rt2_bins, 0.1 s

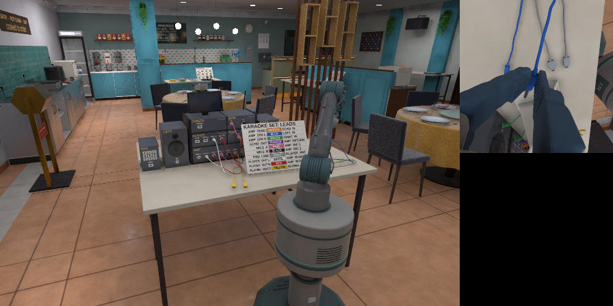R 525 -337 960, -5 17 -98, -90 42 12, 10. Base. Camera -1010 593 1511, 92 -18 -36, -19 -98 -1

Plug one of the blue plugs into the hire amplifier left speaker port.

0 125 123 136 124 125 128 255 128 128 128
